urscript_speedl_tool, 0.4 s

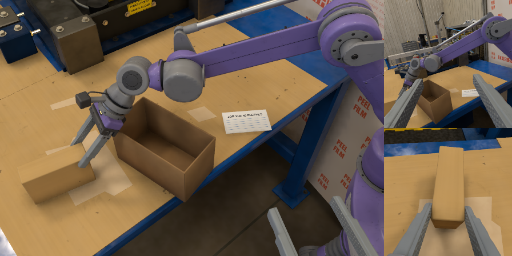R -258 723 512, -60 74 -30, -46 0 89, 49. L 153 460 230, -23 7 97, 97 7 23, 80. Camera 817, 0 78 63, 100 0 0

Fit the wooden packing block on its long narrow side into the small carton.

speedl(in_tool([-0.001, -0.002, -0.001, -0.02, -0.01, 0.01]), a=5) # right
rq_move(18) # right
speedl(in_tool([0.000, 0.000, 0.000, 0.00, 0.00, 0.00]), a=5) # left
rq_move(0) # left
